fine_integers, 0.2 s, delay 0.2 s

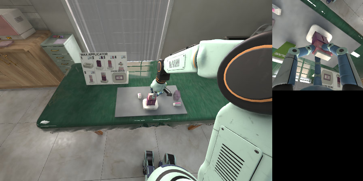R 433 136 928, 0 6 -100, -19 98 6, 24, tips 0 -17 146, 19 11 146, -18 11 146. Base. Camera 49 220 1464, 60 8 -79, 13 -99 0
43338,13575,92756,-3011,31224,987,2395,0,-1693,14575,1889,1122,14618,-1803,1079,14593,0,0,0

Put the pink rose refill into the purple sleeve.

43354,13581,91593,-3001,31207,1004,907,0,-739,14155,-405,309,13419,498,381,13393,-12,-20,0
